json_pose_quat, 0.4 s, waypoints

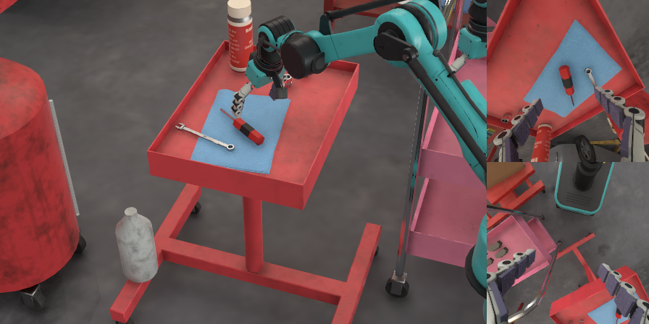R 463 -41 237, 0 0 -100, 0 100 0, 116. L 781 334 121, 34 7 -94, -21 98 0, 100. Camera -645 978 1304, 69 -29 -66, -42 -91 -3
{"right": {"position": [0.463, -0.041, 0.237], "rotation": [0.001, 0.000, -1.000, 0.001], "gripper": 0.116}, "left": {"position": [0.781, 0.334, 0.121], "rotation": [0.173, -0.103, 0.979, 0.017], "gripper": 0.100}}

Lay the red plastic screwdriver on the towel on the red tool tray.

{"right": {"rotation": [0.000, 0.000, -1.000, 0.000]}, "left": {"position": [0.734, 0.326, 0.179], "rotation": [0.172, -0.103, 0.980, 0.017], "gripper": 0.116}}
